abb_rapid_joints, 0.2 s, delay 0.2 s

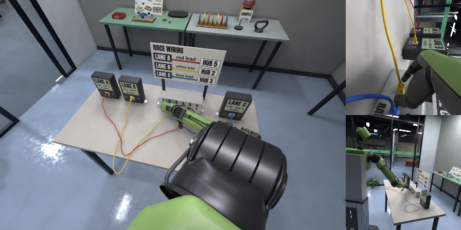R joints -3 40 66 -7 -18, 487 -564 55, 36 -72 -59, 91 41 5, 19, tips 15 23 124, 15 71 126, 6 43 72, -10 40 65. Torso joints 821. Base. Head -54 52. Camera 94 -61 769, 36 -50 -78, -81 -58 0
MoveAbsJ [-3.4,39.6,66.4,-7.0,-18.3], vmax, fine, tool0;
g_MoveTo 18.8;
Set_thumb [15.4,23.5,124.3];
Set_index [15.1,71.3,125.8];
Set_middle [6.4,43.2,71.9];
Set_ring [-10.0,40.5,65.4];
Set_torso [820.5];
Set_base [0.0,0.0,0.0];
Set_head [-54.3,51.6];

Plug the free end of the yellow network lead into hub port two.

MoveAbsJ [-6.7,41.0,72.3,-10.4,-15.9], vmax, fine, tool0;
g_MoveTo 20.6;
Set_thumb [14.4,21.4,124.3];
Set_index [15.1,71.4,125.7];
Set_middle [6.4,43.2,73.9];
Set_ring [-10.0,40.5,65.9];
Set_base [-0.1,0.0,0.0];
